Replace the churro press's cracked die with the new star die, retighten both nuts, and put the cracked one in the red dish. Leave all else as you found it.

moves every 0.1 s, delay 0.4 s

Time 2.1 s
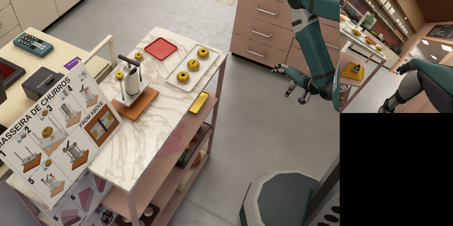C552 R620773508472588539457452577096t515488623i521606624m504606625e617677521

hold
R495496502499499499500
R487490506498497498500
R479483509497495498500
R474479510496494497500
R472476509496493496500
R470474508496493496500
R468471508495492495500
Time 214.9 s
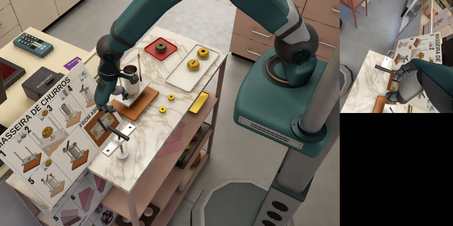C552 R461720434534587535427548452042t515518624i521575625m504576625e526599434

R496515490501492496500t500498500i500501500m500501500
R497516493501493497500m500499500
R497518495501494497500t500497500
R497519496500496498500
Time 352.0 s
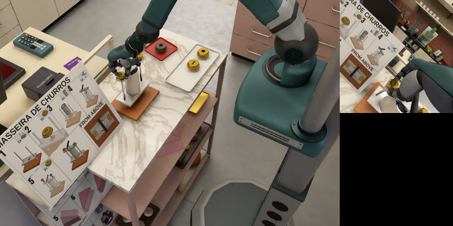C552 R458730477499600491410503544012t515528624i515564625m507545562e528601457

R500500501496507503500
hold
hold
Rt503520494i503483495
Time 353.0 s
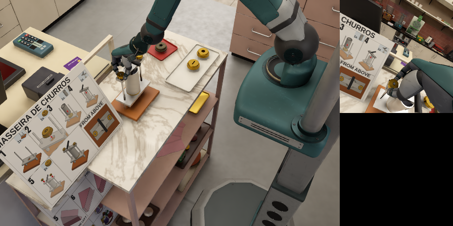C552 R458730477488597480421503562013t515527625i515565625m507545562e528601458

Rt500496500m500500506
Rm499500506
R500500500501497499500t500501500m499500505
R500500500503494497500t500501500m500499505
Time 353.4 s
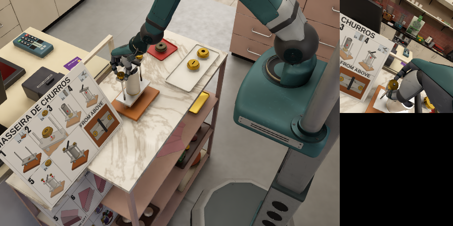C552 R458730477489597480421503562023t515521624i515572625m507545565e528601458

R499500499505491496500
R499499499506490496500
R499499498507488496500
R499499498508487496500
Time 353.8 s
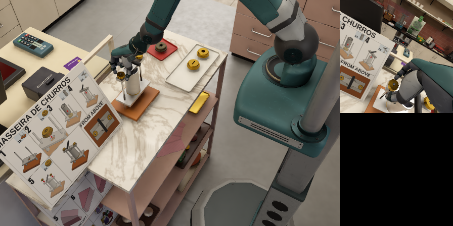C552 R458730477490598481420503560026t515519624i515574625m506544572e528601458

R499500498509486496500
R499500499509485496500
R499500498510484496500
R499500498510483497500
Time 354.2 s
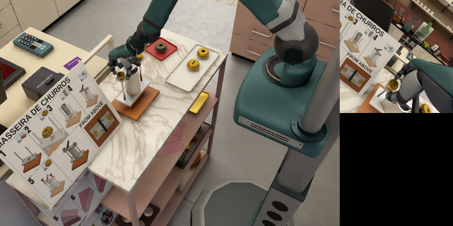C552 R458730477498599489412503547025t515519624i515575625m507544574e528601458

R499500497511483498500
R500500497511483498500
R501500498511484499500
R501500498511485499500
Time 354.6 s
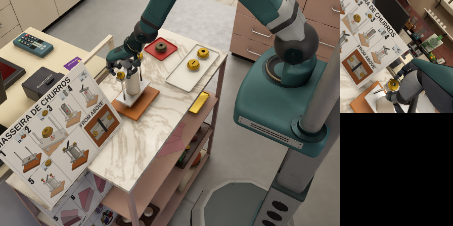C552 R458730477504600503404504527025t515519624i515575625m507544574e528601457

R501500498510485500500
R500500498510486500500
R501501498510487501500
R501501498509489501500
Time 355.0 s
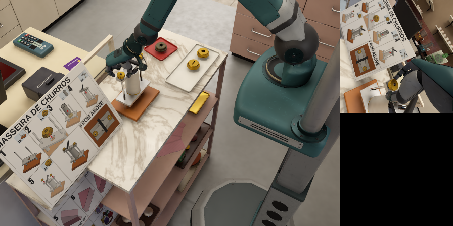C552 R458730477504598519400503504025t515519624i515575625m507544574e528601456

R501501498508490502500
R501500499508491502500
R501501499507492501500
R501501499505494501500
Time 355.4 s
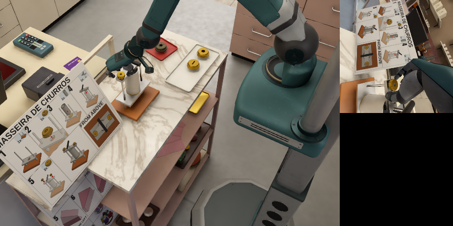C552 R458730477498594534401503485025t515519624i515575625m507544574e527601455

R501500500503497501500
hold
hold
Rt500504500i500496500
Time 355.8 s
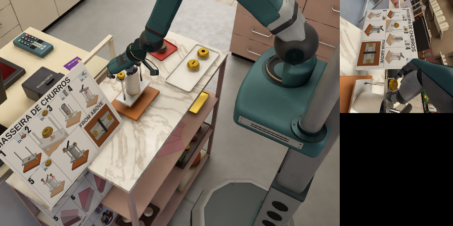C552 R458730477492590543404504474025t515519624i515575625m507544574e527601454

Rt500505500
Ri500496500
R500500500t500504500i500496500
Rt500504500i500496500
Ri500496500
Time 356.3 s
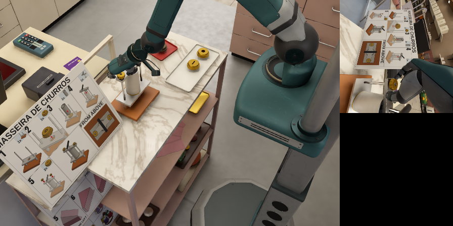C552 R458730477491589544404503472022t515521624i515573625m507544574e527601454

Rt500504500i500496500
Rt500499500i500496500
Rt500503499i500497499
Rt501512497i502489497m500500498
Rt502521494i503481494m500500497
R500500500t502523493i503479493m500500497
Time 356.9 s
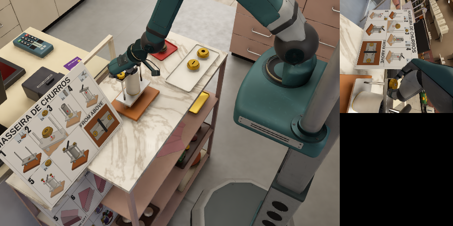C552 R458730477491589544404503473014t515526624i515566625m507544574e527601454

Ri503478493m500500497
Rt502522493i504478492m500500497
Rm500500497
Rm500500497
hold
Rt500522493m500500497
hold
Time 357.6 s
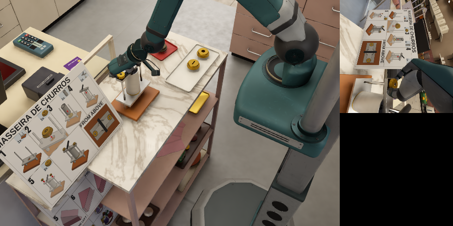C552 R458730477491589544404504473012t516528624i515565625m507544570e527601454

R500501499498502499500m500500497
R499500499495505499500
R499500499493507498500
R499500500492508498500m500501498
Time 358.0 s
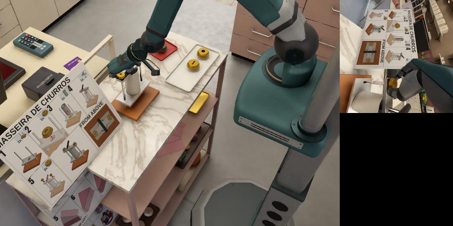C552 R458730477491589544404503473011t516528624i517565625m507544567e527601454

R499500500492509498500
R499500501491511499500t503523492
R499500501490512499500
R499500502490513499500
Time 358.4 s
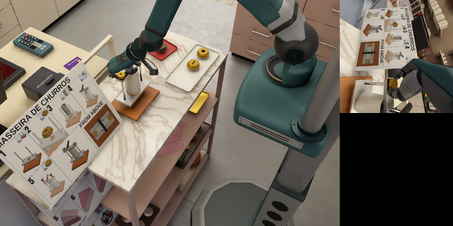C552 R458730477494592539402503478011t515528624i517565625m507544564e527601454

R499499502489514499500t507523493
R499499503489516500500
R500500503489517501500
R500500503489517502500t508524492i501481493
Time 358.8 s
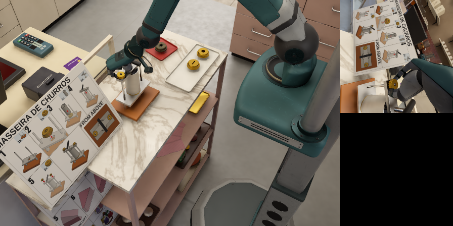C552 R458730477501596528400503493012t512528624i517564625m507545562e527601455

R500499502489517502500
R500499503489517502500
R501500503490516503500t509524492
R501500503491516504500
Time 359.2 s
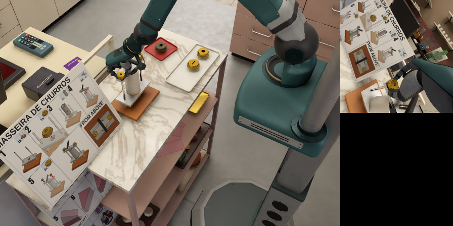C552 R458730477505599512401503514012t512528624i517564625m507545562e528601456

R501500502491515504500
R501500501492514504500
R501500501493512505500
R501500501494511505500
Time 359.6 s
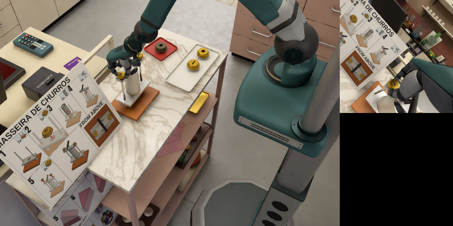C552 R458730477503600496407504536012t514528624i515564624m507545562e528601457

R501500500495509504500
R500500500496507503500
Rt504524492
R500499500499502501500
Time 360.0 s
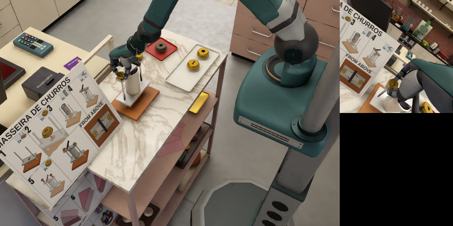C552 R458730477495599485416504553012t516528624i515564624m507545562e528601458

hold
R499500500500500500500
Rt503515496i502488497
Rt500503500i500498500
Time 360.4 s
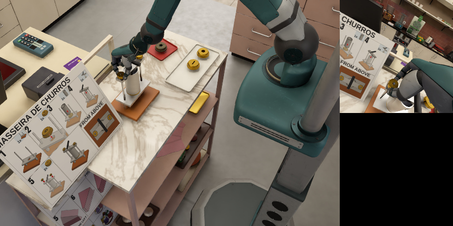C552 R458730477489597480421503561012t516528624i515564624m507545562e528601458

Rt500498500i500502500
Rt500497500i500504500
R500500500t501492499i500508500m500500502
Rt500492499i500509500m500499506
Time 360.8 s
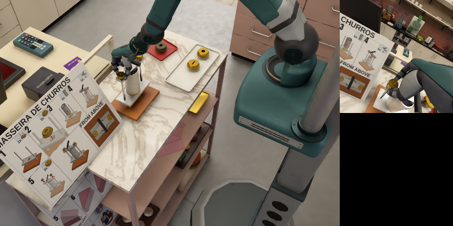C552 R458730477488597480421503562012t516528624i515564625m507545562e528601458

Rt500495500i500505501m500498507
Ri500502500m500499507
R500500500501499499500t500501500m499500506
R500500500502496498500t500501500
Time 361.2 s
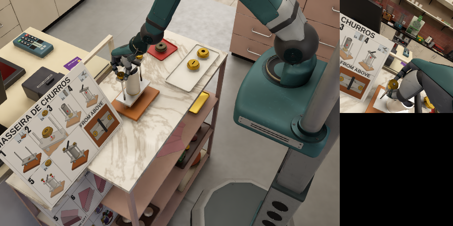C552 R458730477488597480421503562018t515523624i515569625m507545563e528601458

R499500499504493497500m500500503
R499499499505491497500
R499499498506489496500m500500501
R499499498507487496500
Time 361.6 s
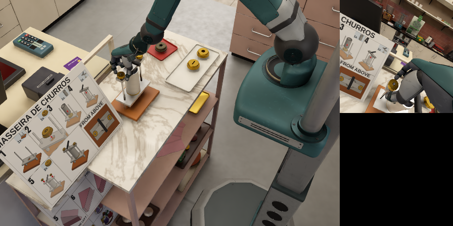C552 R458730477489597480421503561025t515518624i515574625m507543571e528601458

R498500499508486496500
R499500499509485496500
R499500498509484496500
R499500498510484497500
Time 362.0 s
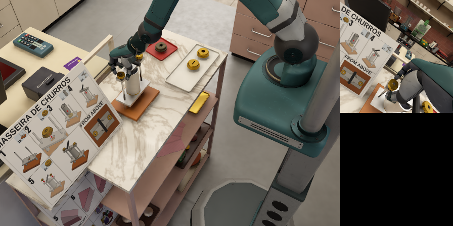C552 R458730477496599486415503552025t515519624i515574625m506543574e528601458

R500500498510483497500
R500500498511483498500
R500500497511484498500
R500500497511484499500
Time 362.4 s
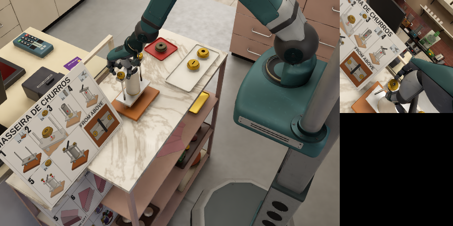C552 R458730477503600499406503533025t515519624i515574625m506543574e528601457

R500501497511485499500
R501501498510486500500
R501501498510487501500
R501500498510488501500
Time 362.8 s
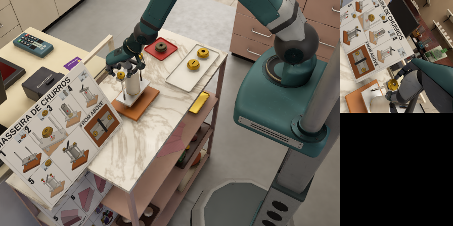C552 R458730477505599515401503511025t515519624i515574625m506543574e528601456

R501500498509489501500
R501501498508490501500
R501501499507492502500
R501501499506493502500
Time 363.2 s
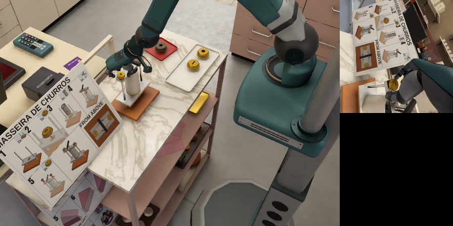C552 R458730477500595530401503490025t515519624i515574625m506543574e527601455

R501500499505495501500
R500500500503497501500
hold
R500500500500500500500
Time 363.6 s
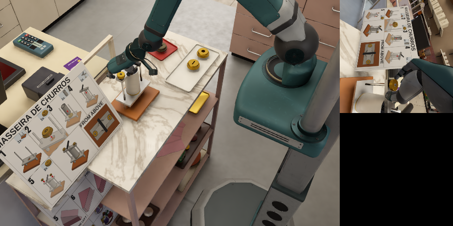C552 R458730477493591541403503477025t515519624i515574625m506543574e527601454

Rt500505500i500496500
hold
hold
Rt500504500i500496500
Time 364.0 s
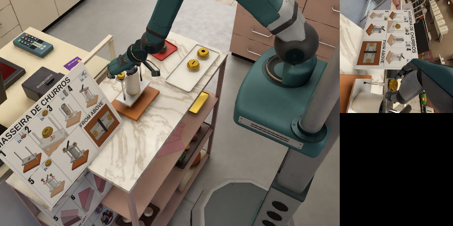C552 R458730477490589545404503472025t515519624i515574625m506543574e527601454

Ri500496500
Rt500503500
Rt500499500i500496500
Ri500496500
Ri500496500
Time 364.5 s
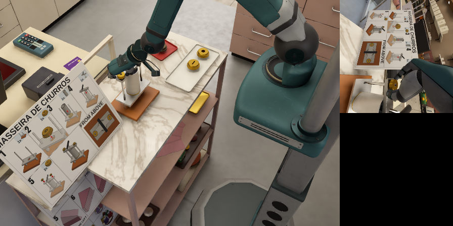C552 R458730476490589544404503472018t516524624i515571625m506543574e527601454

Rt500503500i500498500
Rt500511498i501491498m500500498
Rt501515496i502488496m500500497
Rt501513497m500500497
Rt500515496i502485495m500500497
Rt501518495i503481494m500500497
Rt501521494i504478493m500500497
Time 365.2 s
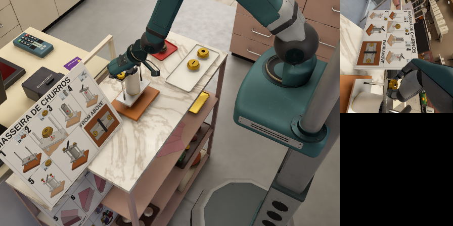C552 R458730476490589544404503472014t516526624i515566625m506543574e527601454

Rt501523492i504476491m500500497
R500500500499501500500t501527490i504472488m500500497
R500500499497503499500t501528490i505471488m500500497
R499500499495505498500m500500497
R500501498494506498500
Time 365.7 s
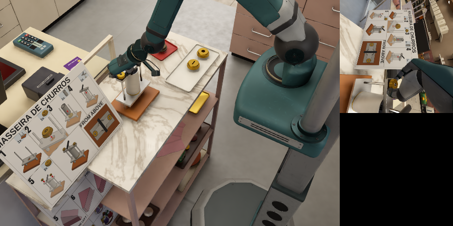C552 R458730477490589544404503472012t516527624i515565625m506543569e527601454

R499499501493508498500
R500499502492509498500t504527490i505474489m500501498
R499499502491511499500t504521493i504479492
R499499502490513499500i504479493m500501499
